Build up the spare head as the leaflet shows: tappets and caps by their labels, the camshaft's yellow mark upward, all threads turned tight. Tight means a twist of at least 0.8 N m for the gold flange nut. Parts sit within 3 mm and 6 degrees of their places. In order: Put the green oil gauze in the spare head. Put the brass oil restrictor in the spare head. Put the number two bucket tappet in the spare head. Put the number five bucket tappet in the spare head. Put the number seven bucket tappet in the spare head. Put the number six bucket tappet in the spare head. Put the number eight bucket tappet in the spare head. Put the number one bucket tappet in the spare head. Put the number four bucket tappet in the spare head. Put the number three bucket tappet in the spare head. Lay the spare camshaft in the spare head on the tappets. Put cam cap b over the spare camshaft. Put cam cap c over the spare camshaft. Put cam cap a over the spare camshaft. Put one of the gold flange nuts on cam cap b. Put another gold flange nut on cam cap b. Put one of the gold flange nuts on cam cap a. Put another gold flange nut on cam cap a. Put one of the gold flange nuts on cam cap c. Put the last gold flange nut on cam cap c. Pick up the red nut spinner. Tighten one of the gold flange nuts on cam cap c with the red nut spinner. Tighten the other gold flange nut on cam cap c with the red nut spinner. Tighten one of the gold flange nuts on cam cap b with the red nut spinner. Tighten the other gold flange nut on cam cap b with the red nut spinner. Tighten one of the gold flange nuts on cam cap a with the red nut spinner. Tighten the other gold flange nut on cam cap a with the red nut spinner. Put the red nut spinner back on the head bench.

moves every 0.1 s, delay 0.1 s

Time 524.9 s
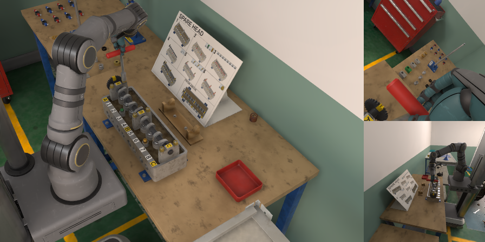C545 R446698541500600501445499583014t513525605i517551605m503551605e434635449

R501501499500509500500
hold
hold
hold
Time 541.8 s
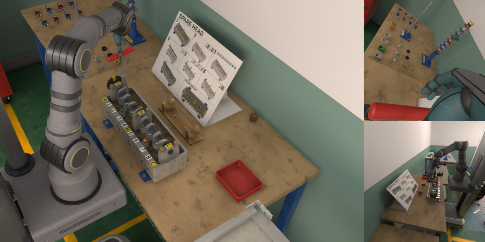C545 R447694540497600494494506600057t513504606i517574605m503575605e433632442

R506490499478534507500t500506499i500495500m500495500
R506493499478535508500t500500499
R507495498478536508500t500507500i500495500m500497499
R507496497478536509500t500503500i500498500m500498500
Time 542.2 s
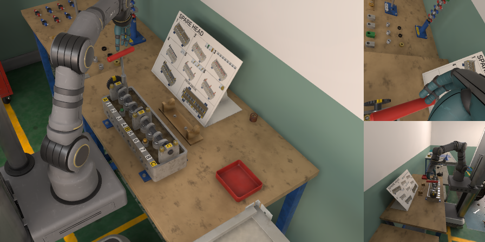C545 R448691539482595475527529592047t513508604i517568605m503568606e433635449

R508498496479536511500t500505500i500497500m500498500
R508499495480536513500t501511499i500494499m500496499
R508501493482535515500t500501500i500501500m500501500
R508502492484535516500m500501500
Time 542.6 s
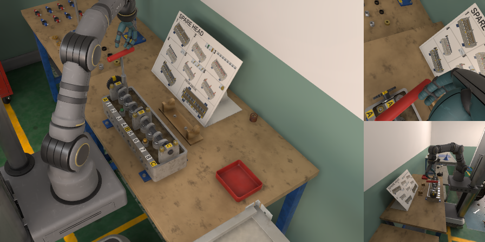C545 R450690538459584466554553566035t513516604i517562605m503564605e436640458

R508504490486535518500
R509505489488535520500t500498500
R508506487490535521500
R508508486492535523500
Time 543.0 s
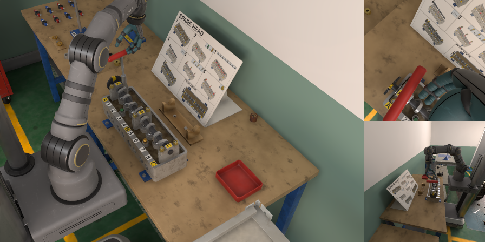C545 R451691535432569476560572534040t513513604i517566605m503566605e440644462

R507509486493535523500
R506509486495535524500
R505509487496535523500
R504511487498535523500
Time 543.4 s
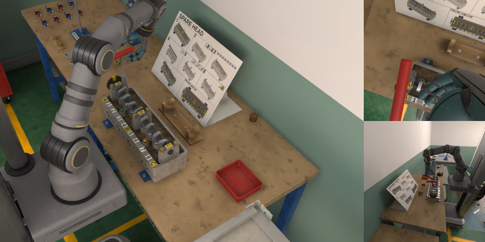C545 R452693532411545506545589505040t513513604i517566605m503566605e444642456

R503512488500536523500
R501513490502536523500
R499514493505536523500
R496514496507535521500
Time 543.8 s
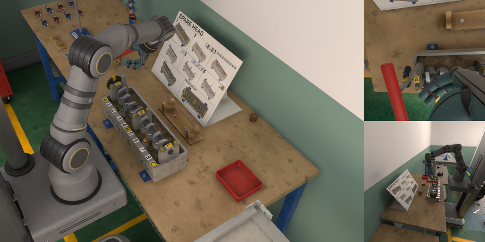C545 R452696530411525537524597494040t513513604i517566605m503566605e444638450

R493514501508531518500
R490513505507526515500
R487510509505518510500
R487506511503511506500
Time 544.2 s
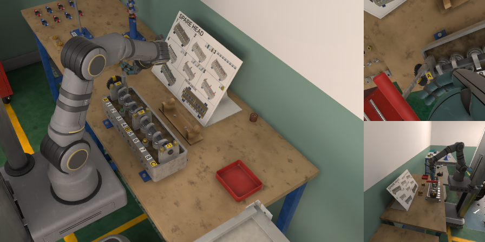C545 R450700532425504566503600498040t513513604i517566605m503566605e441635444

R486503512
R487502512
R491501508
R495500505
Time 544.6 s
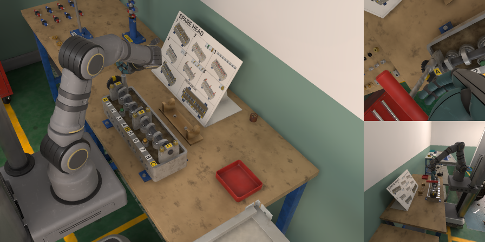C545 R446701536429500571500600500040t513513604i517566605m503566605e440634444

hold
hold
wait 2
Rt500505500i500495500m500495500
hold
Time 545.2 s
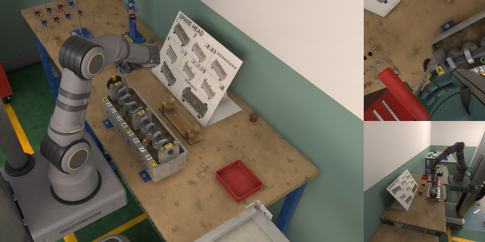C545 R445701537429500571500600500040t513513604i517566605m503566605e440635444

Rt500505500i500495500m500495500
Rt500504500i500496500m500496500
Rt499500500i500499500m500499500
Rt500505499i500496499m500498499
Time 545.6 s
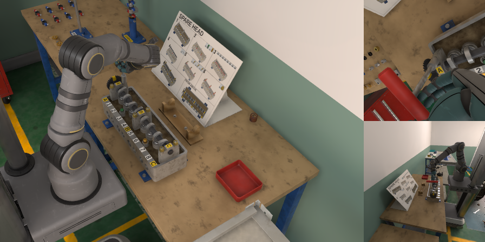C545 R445701537429500571500600500030t513518604i517560605m503560605e440635444

Rt500501500i500499500m500499500
Rt500503500i500498500
Rt500500501m500499501
Rt500504500i500496500m500496500
Rt500504500i500496500m500495500
Rt500505500i500496500m500495500
Rt500504500i500501500m500499500
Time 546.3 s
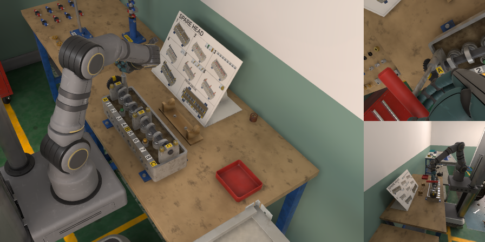C545 R445701537429500571500600500020t513523604i517556605m503556605e440635444

Rt500504500m500501500
Rt500504500
Rt500500499i500499500m500499500
Rt500503499i500496499m500496499
Rt500505499i500494499
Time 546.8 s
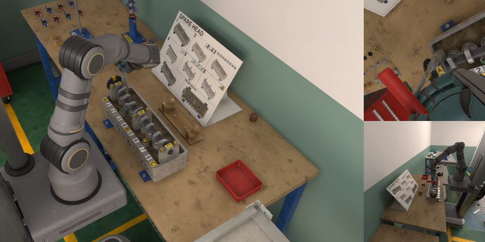C545 R445701537429500571500600500017t513526604i517556605m503556606e440635444

Rt500506499
Ri500496499
Rm500496499
hold
hold
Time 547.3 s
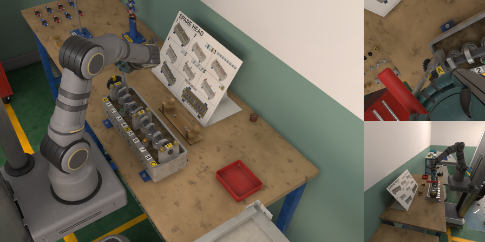C545 R445701537429500571500600500015t513527604i518555605m503555606e440635444

Rt501511496i500493498m500495498
Rt502517494i500489497m501493497
R500499499t502519493i500488496m501492497
R500497499i499487496
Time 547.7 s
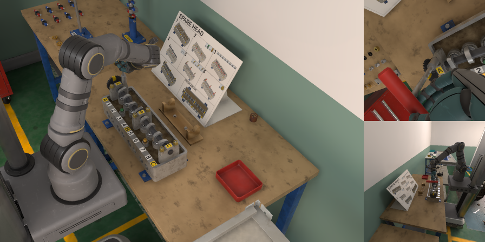C545 R445701537429500571500600500014t513528604i518554605m504554605e440635444

R500491499m500492497
R502483499
R511475495498500498500
R523472490496499496500
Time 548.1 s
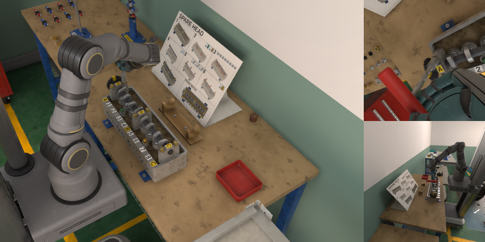C545 R445699537429500571500600500013t513528604i517554605m504554605e439634444

R540479482494499494500
R554491476493498493500
R563504473492498492500
R567513471492497491500
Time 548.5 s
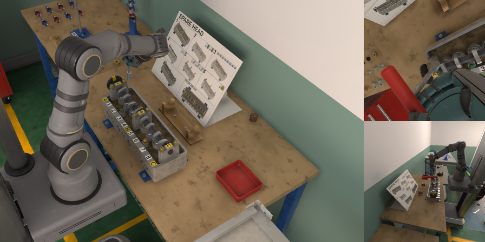C545 R454693532429507570505600495013t514528604i517554605m503553605e439633441

R567518471492497491500
R566521471492497491500
R565523471492498490500
R565525471492498490500
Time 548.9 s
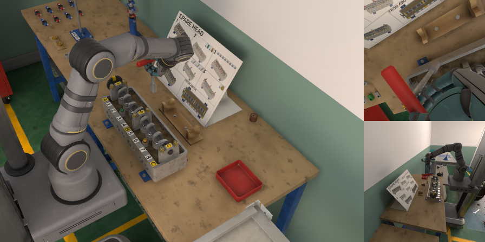C545 R475698523428520566515598486013t514528604i517554605m503553605e447637444

R564527472492498490500
R563529472492498490500
R562530473492498490500
R561531473492497490500
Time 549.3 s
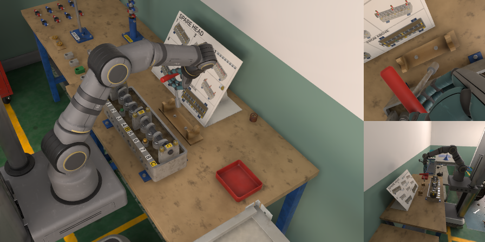C545 R497708512430535562526594477012t514529604i517554605m503553605e459645448

R561533473492497490500
R560535474492498490500
R558537475492498490500t500517493
R557539475493498490500
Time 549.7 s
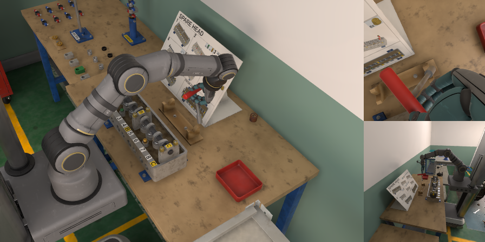C545 R516719503432548556537588469012t514529604i517554605m503553605e469657450

R554542476493498490500
R551544478493498490500
R540545483494498491500
R528543488495498492500
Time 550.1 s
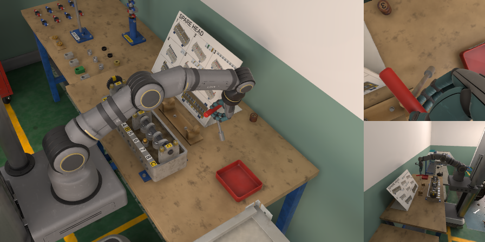C545 R531731496435558550545582464012t514529604i517554605m503553605e476669451

R514535495495499492500
R504526500494500490500
R497520504491500487500t499517494i500487496
R494517507488500483500t501507497m500498499
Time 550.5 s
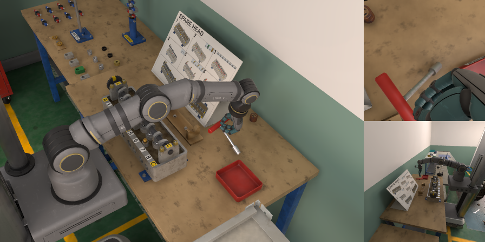C545 R538744493441567544553574459000t513540600i517547603m504547603e478676453

R493517507487500481500t500489504i501504502m500502502
R494512505490500485500t500493505i501501502m500500503
Rt500495504i500500502
Rt500500502i500497501m500497501
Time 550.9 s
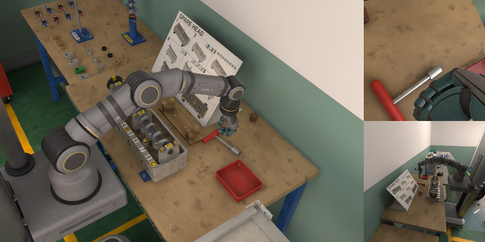C545 R537749495454582535565558451003t512533604i518549605m504548605e472670459

Rt500504500i500495500m500495500
Rt500503499i500495499m500498499
Rt501508497i500494497m500497498
R501500499500498499500t501503499i500499499m500502500
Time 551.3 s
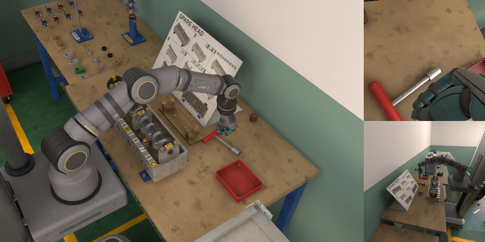C545 R536750495455583534566556450000t512536604i518544605m504544605e471669459

R502500498500494497500t500490501i500511501m500512501
R505500497501489495500t500478501i501517501m500519501
R506500496501484493500t500476500i500521500m500515500
R508500495501481491500m500513500
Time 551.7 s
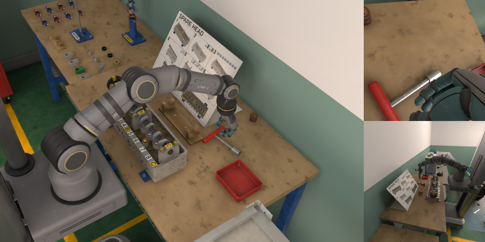C545 R537750495456584531571554455019t512524605i518555606m504557606e471669459

R508500494501479490500
R509500494501478489500m500505500
R509500494501477489500
R509500494500477488500
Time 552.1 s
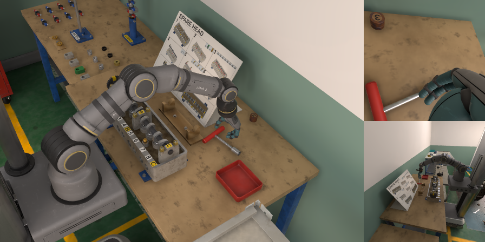C545 R540750492460589521586545476042t512512604i518567605m504567605e470665457

R509500494500477488500
R508500494501477489500
R508501494501477489500
R508501494501477489500
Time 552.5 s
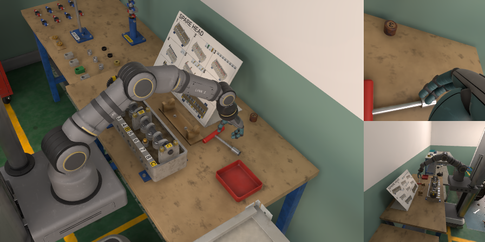C545 R543751490467594512594533499043t512512604i518567605m504567605e470662455

R508501494501478489500
R508500493501478489500
R508500494501478489500
R508502493501477489500
